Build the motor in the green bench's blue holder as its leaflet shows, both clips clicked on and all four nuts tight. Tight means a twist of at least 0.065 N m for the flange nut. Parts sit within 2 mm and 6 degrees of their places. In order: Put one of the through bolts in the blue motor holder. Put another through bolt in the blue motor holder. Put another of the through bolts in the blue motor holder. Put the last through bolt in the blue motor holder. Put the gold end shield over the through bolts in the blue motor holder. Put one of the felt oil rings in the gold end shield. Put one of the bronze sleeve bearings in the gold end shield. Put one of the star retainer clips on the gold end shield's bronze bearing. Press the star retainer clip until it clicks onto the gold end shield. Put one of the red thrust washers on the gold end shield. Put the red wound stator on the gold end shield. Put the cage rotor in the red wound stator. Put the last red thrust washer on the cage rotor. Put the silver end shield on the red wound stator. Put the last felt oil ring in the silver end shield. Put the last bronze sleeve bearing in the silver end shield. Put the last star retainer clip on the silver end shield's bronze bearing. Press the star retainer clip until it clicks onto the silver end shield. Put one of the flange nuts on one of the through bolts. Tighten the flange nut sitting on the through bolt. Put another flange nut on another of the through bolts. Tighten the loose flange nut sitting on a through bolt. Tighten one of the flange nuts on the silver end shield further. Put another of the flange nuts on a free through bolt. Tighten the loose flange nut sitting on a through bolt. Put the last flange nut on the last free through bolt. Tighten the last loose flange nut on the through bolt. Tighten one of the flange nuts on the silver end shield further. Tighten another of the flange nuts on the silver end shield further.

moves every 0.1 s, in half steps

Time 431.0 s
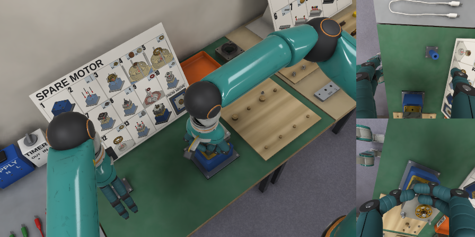C556 R507662335502599510408498539001t500490629i512505628m488512632e569609368 L450650307500600500444500583126t500576646i512426647m488426647e469609237

R507502498498386487500t500497500e497510503
R507500498498386487500m500501500
R506498500498386490500i500503501
R506500503497384489500i500503501m500499499
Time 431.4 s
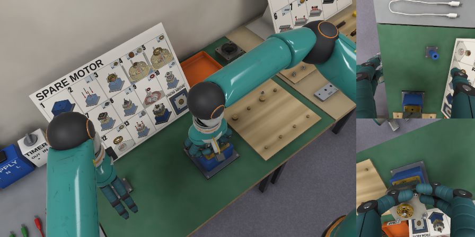C556 R508662335501599510410506457006t500487629i512509629m488514631e569612369 L450650307500600500444500583126t500576646i512426647m488426647e469609237

R504500504498384487500i500503502e503508505
R504500504499394489500
R501498501500434494500i500502501
R500500500500476497500
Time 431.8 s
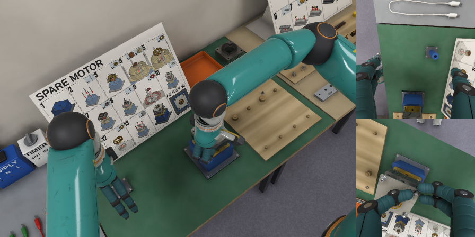C556 R509662336501599510452510413008t500487629i512512630m488513631e569614370 L450650307500600500444500583126t500576646i512426647m488426647e469609237

hold
hold
R501500501500496500500
R501500501500494500500t500504500i500496500m500496500
